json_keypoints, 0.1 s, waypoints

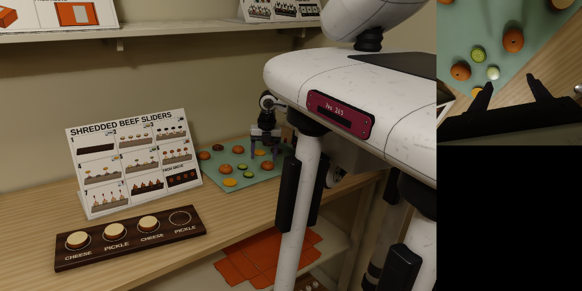R 615 -40 99, 0 1 -100, -42 -91 -1, 72. Base. Camera -354 518 673, 84 -32 -43, -35 -94 2
{"arm": {"points": [614.6, -40.8, 219.2, 634.0, 1.6, 99.5, 595.9, -81.7, 98.9]}, "base": [0.0, 0.0, 0.000]}

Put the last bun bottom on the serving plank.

{"arm": {"points": [647.2, -136.0, 219.3, 670.1, -95.9, 99.5, 626.1, -176.2, 99.1]}, "base": [0.5, -0.5, 0.000]}
